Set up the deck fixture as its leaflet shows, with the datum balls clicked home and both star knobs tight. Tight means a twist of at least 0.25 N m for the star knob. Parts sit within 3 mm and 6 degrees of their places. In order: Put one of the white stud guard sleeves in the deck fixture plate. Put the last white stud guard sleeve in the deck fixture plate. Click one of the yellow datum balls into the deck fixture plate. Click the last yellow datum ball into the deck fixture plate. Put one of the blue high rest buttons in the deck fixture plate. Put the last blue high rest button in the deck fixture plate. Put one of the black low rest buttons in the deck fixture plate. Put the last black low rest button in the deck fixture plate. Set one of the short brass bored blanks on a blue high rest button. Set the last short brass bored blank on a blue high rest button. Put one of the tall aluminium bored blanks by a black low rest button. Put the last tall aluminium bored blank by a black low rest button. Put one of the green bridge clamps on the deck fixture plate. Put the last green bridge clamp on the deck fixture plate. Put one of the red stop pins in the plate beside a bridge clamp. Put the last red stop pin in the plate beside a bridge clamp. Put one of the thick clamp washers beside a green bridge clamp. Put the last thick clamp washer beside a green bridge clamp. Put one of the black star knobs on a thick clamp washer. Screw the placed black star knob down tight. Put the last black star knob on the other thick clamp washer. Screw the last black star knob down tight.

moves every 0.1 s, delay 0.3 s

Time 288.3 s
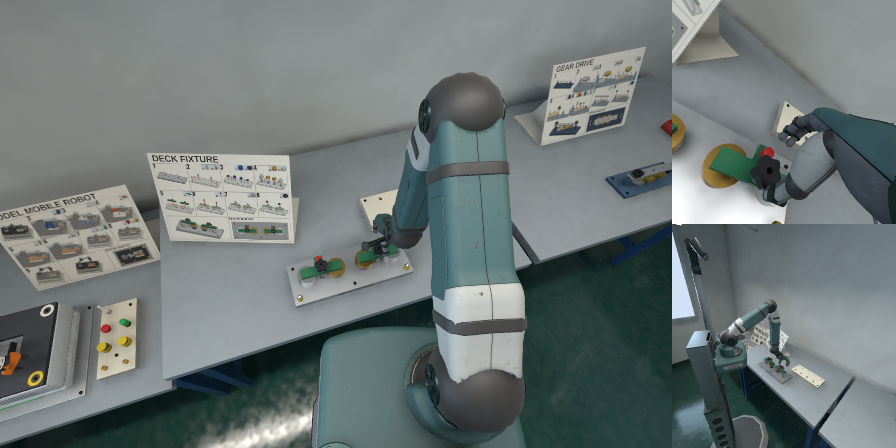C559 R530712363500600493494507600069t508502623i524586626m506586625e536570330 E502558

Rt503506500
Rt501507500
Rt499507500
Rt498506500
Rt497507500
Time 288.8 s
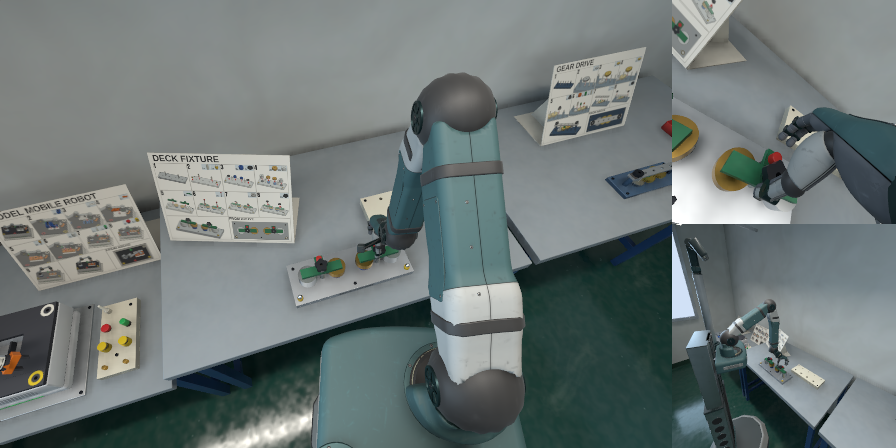C559 R528712362500600493492507599069t519502624i524586626m506586625e535570330 E502558

R500497500t496507500
R500489498500498499500
R500484495502494497500t496503500i499495500m500495500
R502487491506486492500t496501500
R503494488508481488500
R503501489508482488500t500504500i500500499m500500501
R502506491506487491500t500512500i500497500m500497500
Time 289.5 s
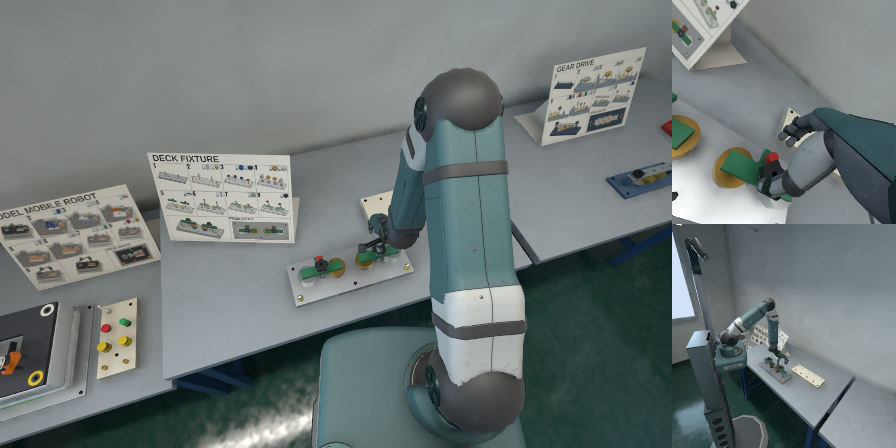C559 R528708361503600494488506599062t517508624i524586626m506585625e535566327 E502558

R501512495503493495500t500506500i500495500m500495500
R500513499t500505500
Rt500504500i500495500m500495500
R500502500i500495500m500495500
Ri500495500
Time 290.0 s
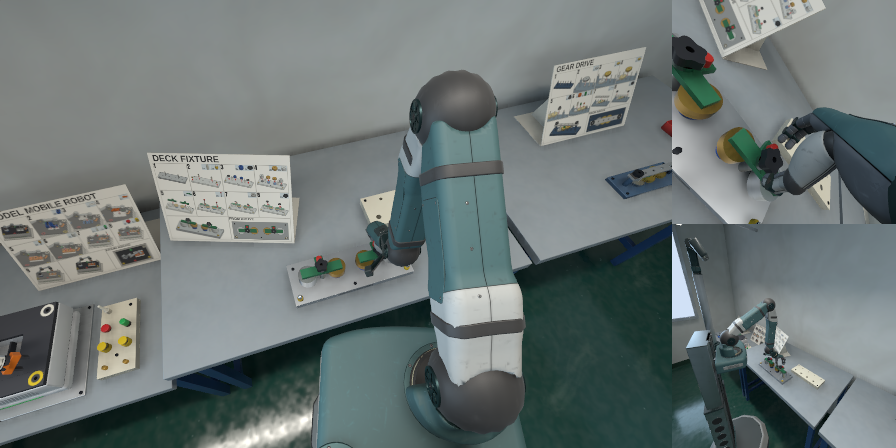C559 R530709357520598509463499593049t515516624i524580625m506580625e534569329 E502558

Rt500504500i500495500m500495500
Ri500495500m500496500
Rt500504500i500495500m500496500
Rt500504500i500495500m500496500
R501500500499504503500t499504500i500495500m500496500
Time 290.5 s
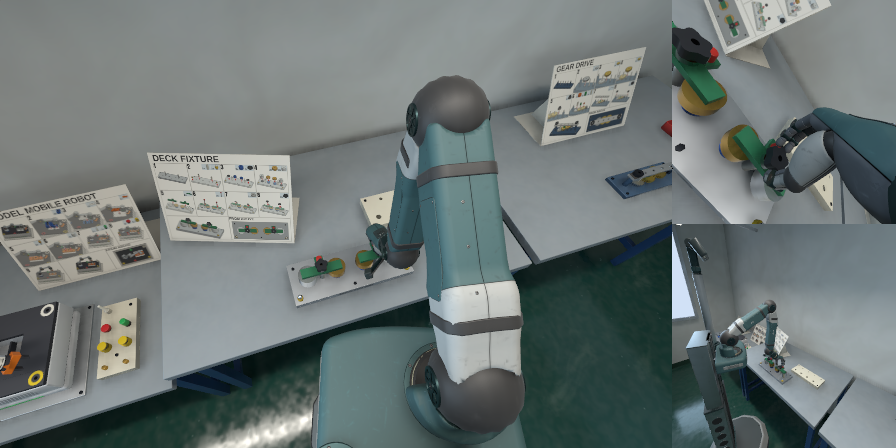C559 R530711357520598509463499593038t516520624i523572625m506573625e534571331 E502558

R502499501497515510500t499500500i501500500m500496500
R503499501496524517500t500499500i500501500m500495500
R504500501496528519500t502510498i499494499m500497499
R504500500498528519500t503522495i498488497m500493497
R504501499501528519500t503523493i498487496m500492496
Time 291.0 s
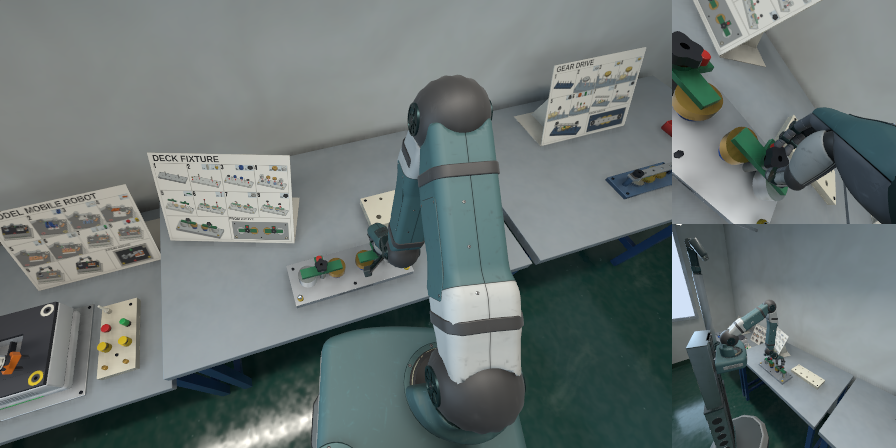C559 R530711357514599505472499596029t514523625i524567626m506567625e534571330 E502558

R505501498503528520500t504523493m500491496
R504501498505528521500t504525492i498486496m500489496
R504502497509528523500t504521494i498488496m500492497
R503502496513528526500t504523493i498487496m500490497
R503502496514523524500t504522493m500491497
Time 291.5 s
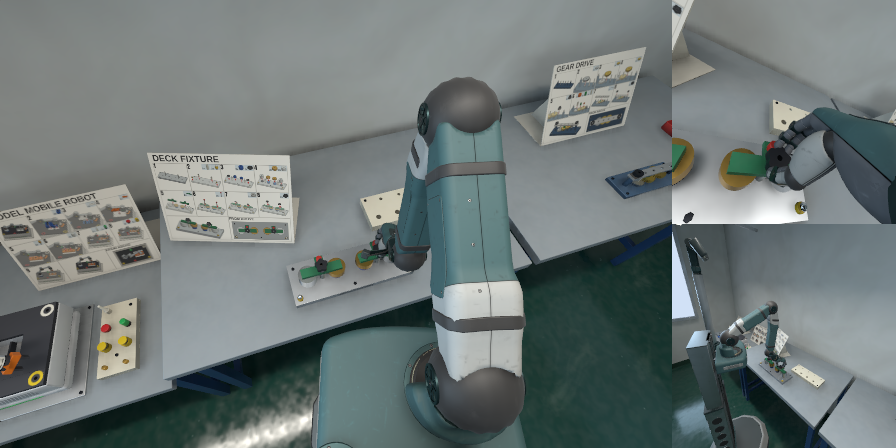C559 R531711357479598506524499597026t514525624i524566626m506566624e538573332 E502558

R501501497508512513500t504525492i497486495m500489496
R500500499503504504500t504528491i497485495m500488496
Rt504529490i497484495m500487496
hold
Ri497484494
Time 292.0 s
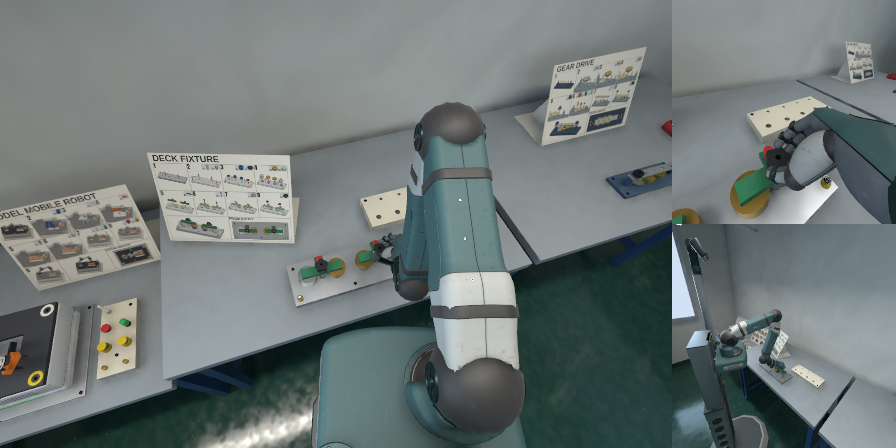C559 R531711356453580537561499579027t515525624i525567626m506567624e541587338 E502558

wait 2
Rt502518495i498490497m500492498
Rt500503500i500498500m500499500
Rt500498500i500502500m500502500
Rt500496500i500504500m500504500
Rt500493499i500510499m500509500
R499500499500500500500t501488500i500515499m500513501
Rt500492500i499510499m500509501
R500500500t500497500i499504500
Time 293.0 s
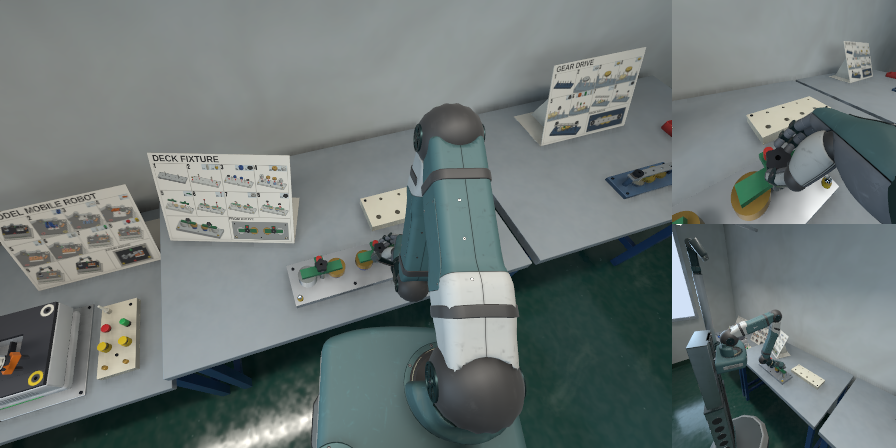C559 R531711357453579538562499579033t515521624i525570626m506569624e540587339 E502558

Ri499499500
hold
R500499500499498498500
R499497501495494493500
R498495502492488487500
R497494503491481481500
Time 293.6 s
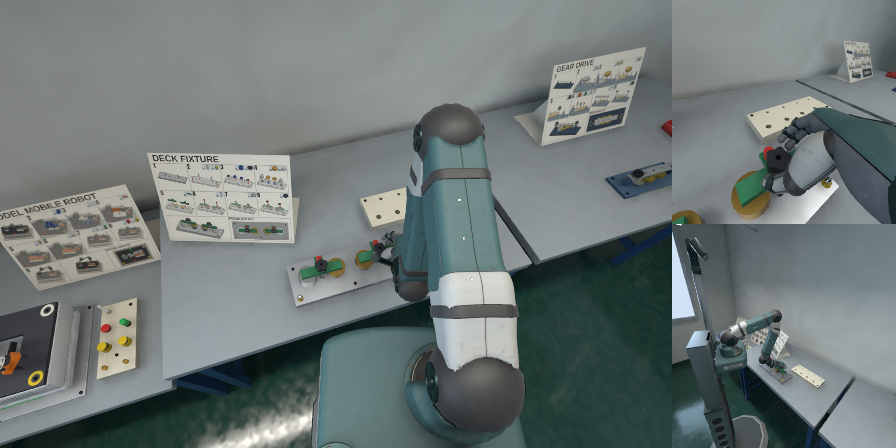C559 R531711356453579538562499579051t515514624i524580625m506579625e540587339 E502558

R497495503491476478500
R497497503492474477500
R497498502494473478500
R496498502496472479500
R496499501498472479500
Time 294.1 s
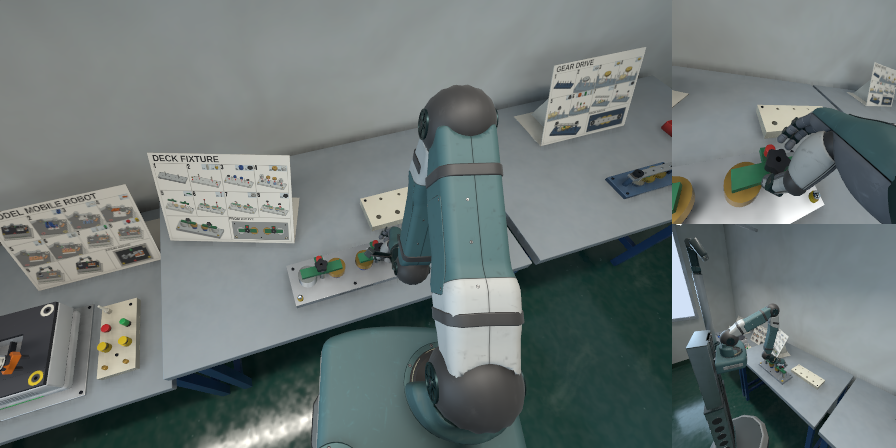C559 R531710357469594516538497592051t515514624i524580625m506579625e539575333 E502558

R496500500502472480500
R496500499505472480500
R496500498507472480500
R496501497508473480500
R497502497508475481500
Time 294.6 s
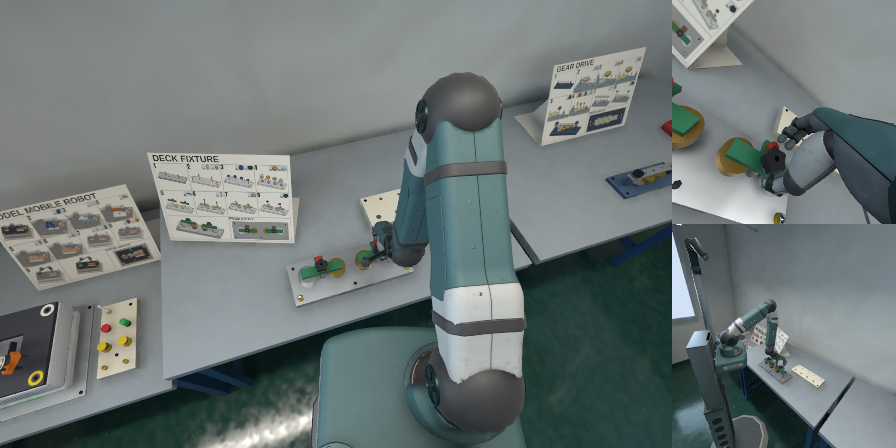C559 R531710357505600504486497599051t515514624i524580625m506579625e536570330 E502558

R497503497508478483500t500505500i500495500m500495500
R498505498507483487500
R499506498506489491500t500505500i500495500
Rt500504500i500495500m501495500
Rt500504500i500495500
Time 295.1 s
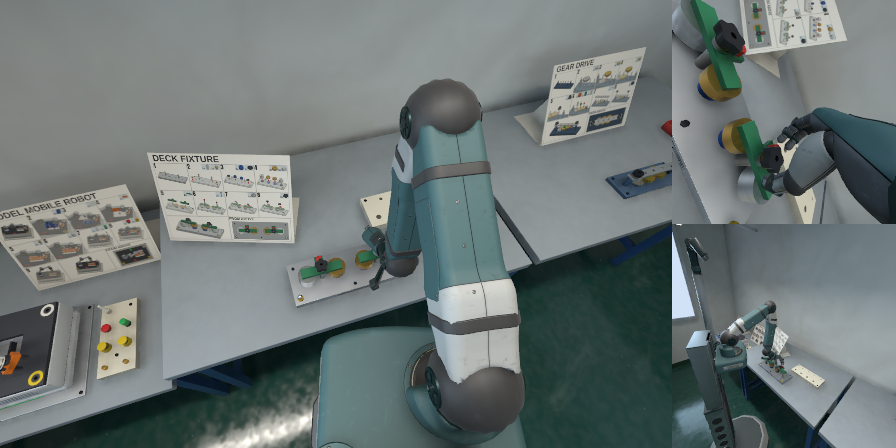C559 R530710357533591526441498581050t515514624i524579625m506579625e531573332 E502558

Ri500495500m500495500
Rt500504500i500495500m500495500
Rt500504500i500495500m500495500
Rt500504500i500499500m500495500
Rt500499500i500499500m500499500
